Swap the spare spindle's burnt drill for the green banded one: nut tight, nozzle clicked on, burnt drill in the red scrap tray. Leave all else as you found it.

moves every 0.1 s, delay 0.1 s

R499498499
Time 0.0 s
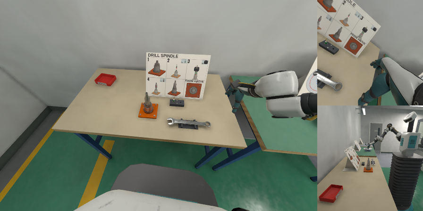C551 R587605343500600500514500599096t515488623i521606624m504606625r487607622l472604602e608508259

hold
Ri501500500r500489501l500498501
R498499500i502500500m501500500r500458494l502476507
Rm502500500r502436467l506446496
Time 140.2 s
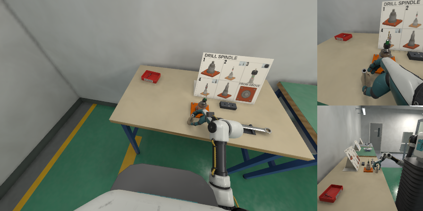C551 R550646343441579518530500595045t515517624i523577625m506577625r490540566l479539560e552634237

R494505501t500507499i500496500m500495499r500500499l500500499
Rt500498500i501500500m500501500r500500501l500500501
hold
Rm500502501
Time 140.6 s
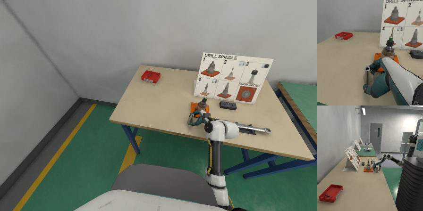C551 R548648343442579518530500595039t515521624i524575625m506574625r490540565l479539559e548634237

Ri500501500
Rt500511500i500489500m500489500
Rm500488500
Rt500511500i500488500m500488500
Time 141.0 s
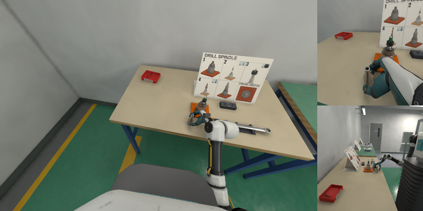C551 R548648343442579518530500595033t515523624i524571625m506571625r490540566l479539559e547634237

Rt500502499i499501499m500500499
Rt501509497i499499498m500497497r500500498l500500498
R499499500t501517495i498496498m500494496r500500497
Ri499493499l501500497
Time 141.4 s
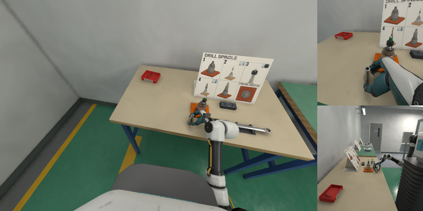C551 R548648343442579518530500595028t516525624i524569625m506569625r490540565l479539559e547634237

Ri499492498m499491497r500500497
Rt501515496i499491498r500500497l501501497
Rt501516496
Rr500500497l500500498
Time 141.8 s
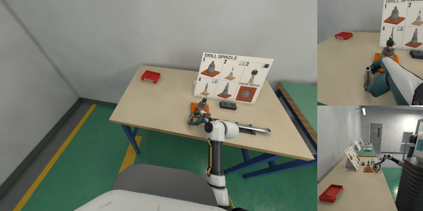C551 R548648343441579518530500595027t515526624i524567625m506568625r490540561l479540555e547634237

R499497500r500500497l500500498
R499491500t501510498i499495499m500494498l500500498
R499481500r500501498l500501498
R499468500l500501498
R499456500i500495499r499501499
